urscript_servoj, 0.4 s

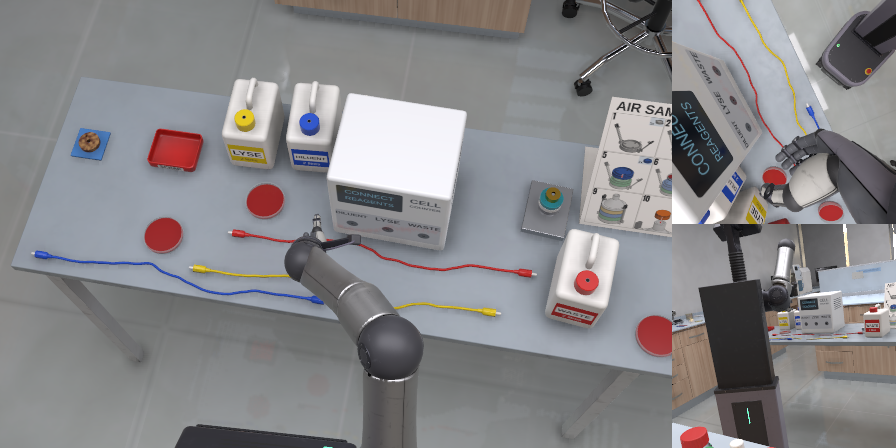R joints 151 12 15 106 116 28 70, 581 -165 1063, 92 -21 -34, -33 10 -94, 30, tips 13 18 105, 18 61 105, 3 61 105, -10 61 102. Torso joints 780. Base. Camera -104 -121 2538, 42 -5 -91, -23 -97 -6
servoj([2.6381, 0.2099, 0.2689, 1.8496, 2.0278, 0.4961, 1.2172])
rq_move(160)
set_thumb([0.013, 0.018, 0.105])
set_index([0.018, 0.061, 0.105])
set_middle([0.003, 0.061, 0.105])
set_ring([-0.010, 0.061, 0.102])
set_torso([0.780])
set_base([0.000, 0.000, 0.0000])

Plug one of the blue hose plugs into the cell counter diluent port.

servoj([2.4053, 0.3171, 0.4315, 1.6165, 2.2927, 0.8558, 1.0122])
rq_move(162)
set_ring([-0.010, 0.062, 0.102])
